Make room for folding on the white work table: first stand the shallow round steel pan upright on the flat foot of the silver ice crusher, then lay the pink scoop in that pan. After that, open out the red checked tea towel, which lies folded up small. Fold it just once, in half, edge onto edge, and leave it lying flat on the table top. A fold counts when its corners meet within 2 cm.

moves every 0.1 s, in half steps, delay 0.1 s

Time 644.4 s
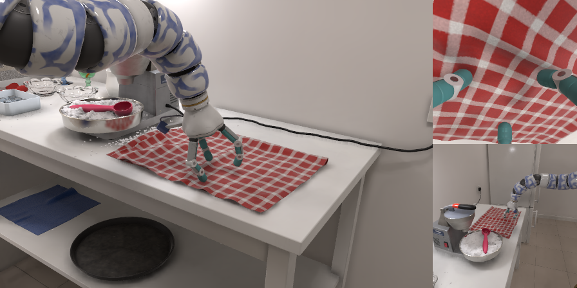C521 R504594459530595512559471576080t500452646i541524646m458524647e453518391

hold
hold
hold
hold
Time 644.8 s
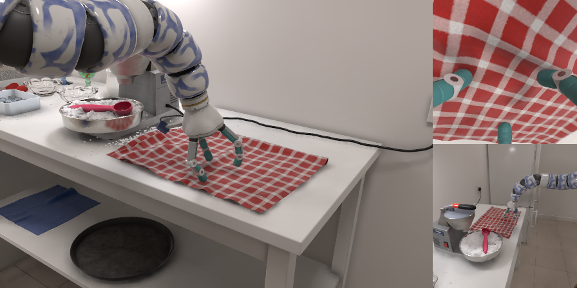C521 R504594459530595512559471576080t500452646i541524646m458524647e453518391

hold
hold
hold
hold
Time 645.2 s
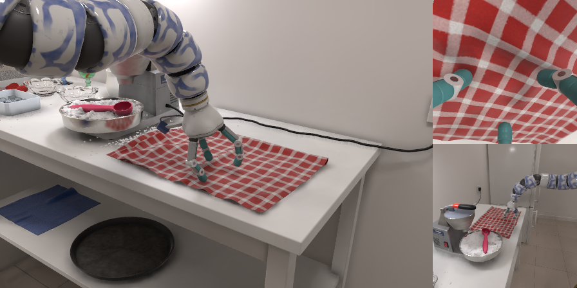C521 R504594459530595512559471576080t500452646i541524646m458524647e453518391

hold
R497486499t500494500i505503500m495503500
R497472499t500482500i516509500m485509500
R493460498499500503500t500479500i519511500m482511500
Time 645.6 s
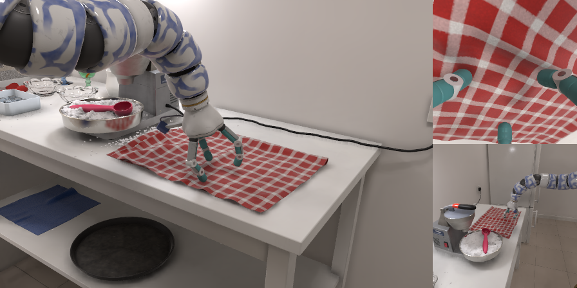C521 R504593459530595512559471576087t500448647i544525647m456525647e453517391

R489458498
R478464497496502508500
R472470497497504510500
R469474496496506514500
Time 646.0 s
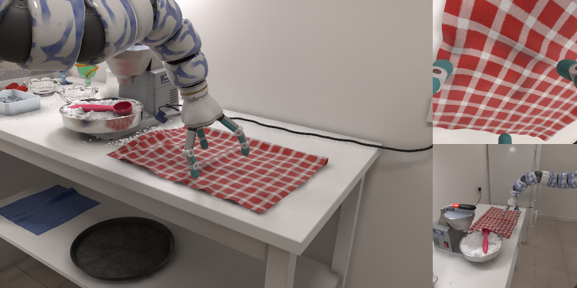C521 R501586458527596511560474576124t500430647i561535647m440535647e454515390

R468478494496506514500m499500500
R469478496494504515500
R468478498494504513500
R467478497494504515500
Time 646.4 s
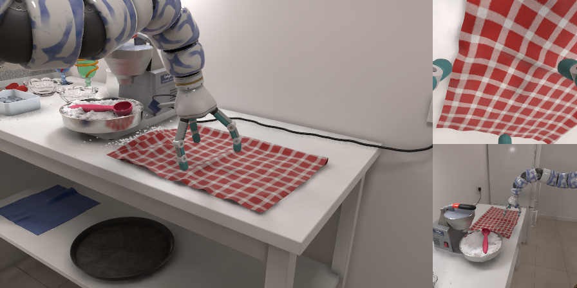C521 R496583457520598508564481574125t500430646i561535646m439535647e454514391

R465478497496504514500e515482506
R466478495494506515500e522472501
R466480493494506515500e522472501
R466480495494506515500e522472501
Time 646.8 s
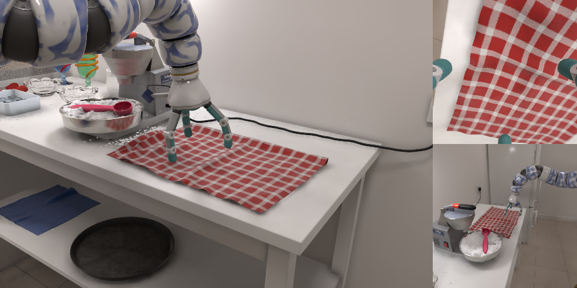C521 R491580457514599505567487573125t500430646i561535646m439535647e457511392

R466480495496506514500e522472501
R466480495494504513500e518476504
R466480495494504513500e515484506
R467480497494504515500e513488506
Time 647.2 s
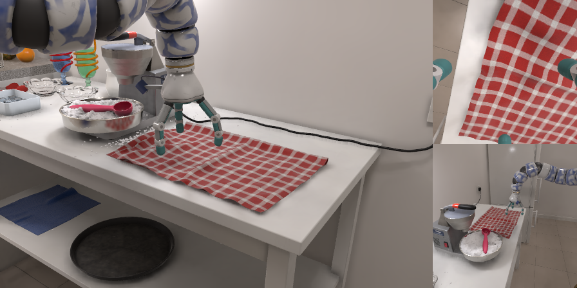C521 R486577456507600502570494571125t500430646i561535646m439535647e459507392

R472480497496506514500e514488504
R478484499
hold
hold
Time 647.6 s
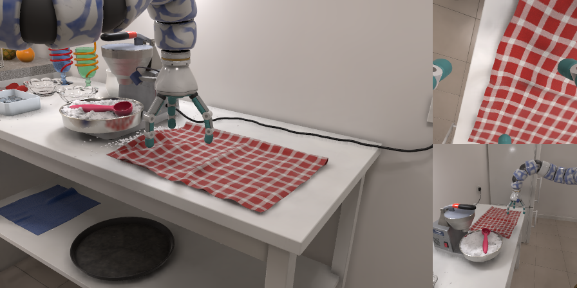C521 R481574455500600500572500570125t500430646i561535646m439535647e461505393

hold
hold
R493520492498492501500
R488542485497484503500
R481568475496476506500
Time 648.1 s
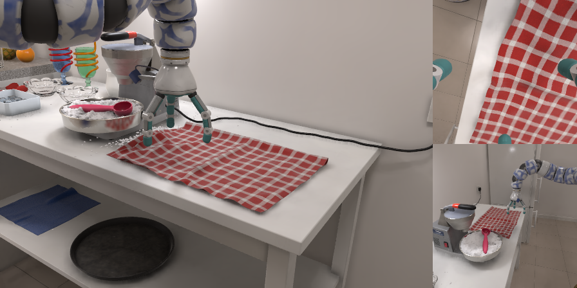C521 R481576455499600500571501571125t500430646i561535646m439535647e460506392

R480578473496472506500e480534490
R480576473496472506500e475544494
R481568475495476504500e475542496
R485554482
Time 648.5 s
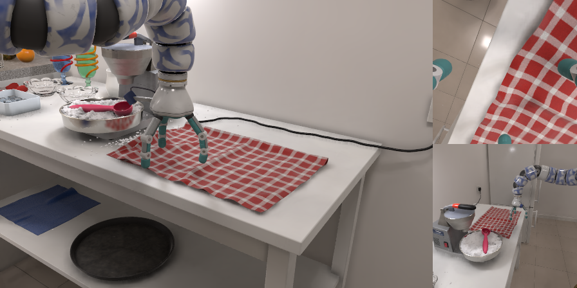C521 R478588450496600497559505581125t500430646i561535646m439535647e457512391

R490542491498492501500
R495534498
R498530501
R498520501
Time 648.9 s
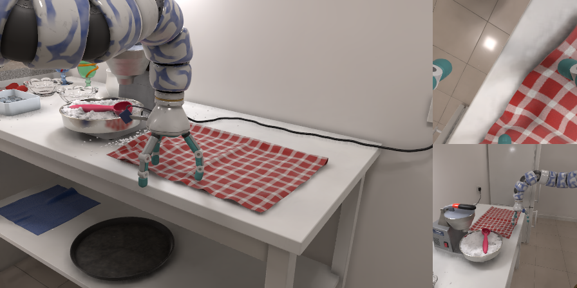C521 R477596448495600495555507583125t500430646i561535646m439535647e455516392

hold
hold
hold
R496502499t500493500i506503500m494504500
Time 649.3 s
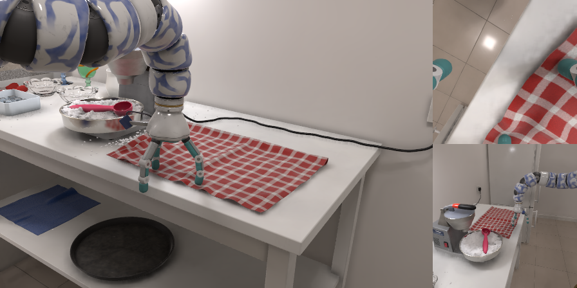C521 R477597449496600496555506583125t500430646i561535646m439535647e455516392

R491500499m493505500
R489500499m494505500
R489500499500500500500t500499500i501501500m497503499
R491500499m499501500
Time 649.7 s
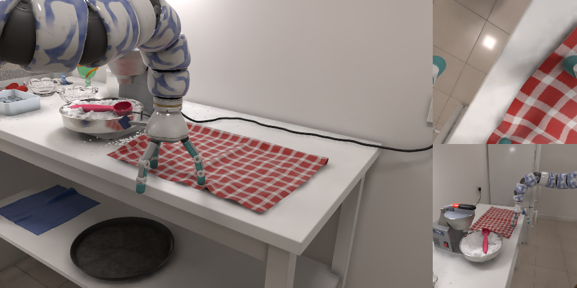C521 R476597449496600496555506583140t500423646i567538646m432540646e454517391

R492500501
R494500500
Rm502499500
R496494499m503498501
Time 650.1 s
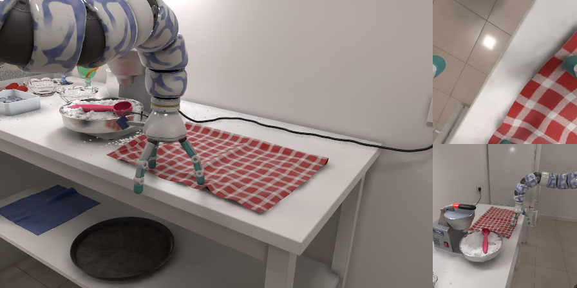C521 R475597449496600496555506583141t500423646i567539646m430541646e454517391

R497490499m503498501
R497482499m503498501
R498474501
R498466501m501499500
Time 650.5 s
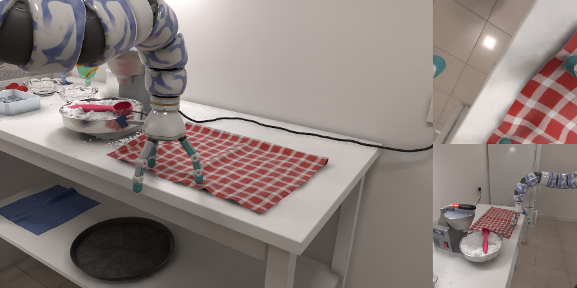C521 R475596449496600496555506583139t500423646i567539646m433539647e454516391

R499464503
R500474500
hold
hold
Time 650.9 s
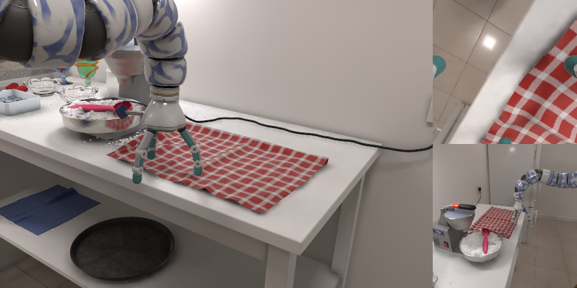C521 R475591449496600496555506583138t500423647i567539646m434538647e454514390

hold
hold
R484492514502500499500t500508500i492496500m507496500
R470486529t500512500i489494500m510494500
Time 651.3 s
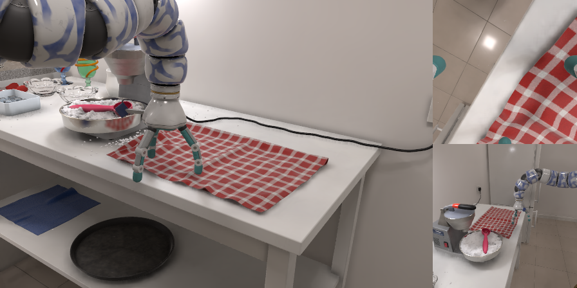C521 R475591449496600496555506583137t500423647i567538646m434538647e454514391

R452480546t500511500m509495500e496494525
R443478556501500497500t500501501i495497501m504497501e503482533
R437476562503500497500t500512501i480488501m519489501e502482537
R434476565t500499500i499499500m501500500e497488541
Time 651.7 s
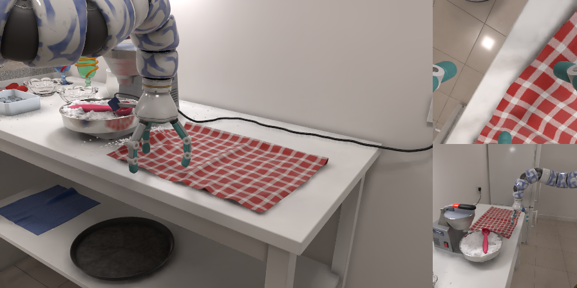C521 R468588456497600497555504583114t500434647i555532647m445532647e454512396

R434474565504502499500t500499499i504502499e502484544
R434474565504502499500t500496499e502486548
R434474565m496502499e499490551
R435476563503500497500e497490554
